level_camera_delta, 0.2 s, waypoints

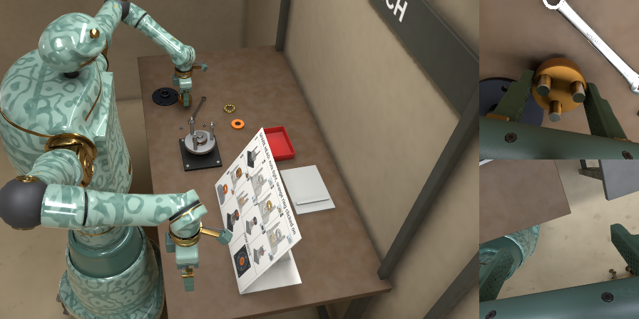R -74 971 545, 1 100 0, 11 0 -99, 110. L -165 1251 1459, -1 100 -1, 21 0 -98, 56. Base. Camera 1290, 3 74 67, 100 -5 0

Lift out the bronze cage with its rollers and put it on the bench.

R500500499500500501500 L500519500501500500490 B501501501
